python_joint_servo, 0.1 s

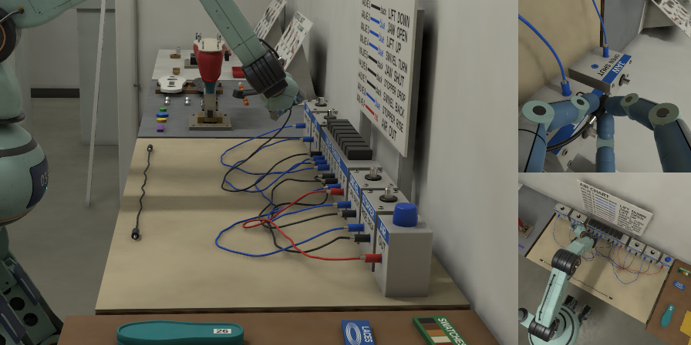R joints -5 48 90 -87 -55 58, 602 264 934, 28 85 -44, 44 29 85, 10, tips 0 -15 146, 8 5 144, -12 8 146. Torso joints 280. Base. Camera 401 -1763 1344, 7 96 -28, 100 -6 2
arm.servo_j([-0.088, 0.835, 1.570, -1.522, -0.962, 1.009])
arm.gripper.move(0.010)
arm.move_thumb(0.000, -0.015, 0.146)
arm.move_index(0.008, 0.005, 0.144)
arm.move_middle(-0.012, 0.008, 0.146)
torso.move(0.280)
base.move(0.000, 0.000, 0.000)

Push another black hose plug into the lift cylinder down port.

arm.servo_j([-0.092, 0.912, 1.458, -1.456, -0.961, 0.928])
arm.gripper.move(0.000)
arm.move_thumb(0.000, -0.011, 0.144)
arm.move_middle(-0.008, 0.004, 0.144)
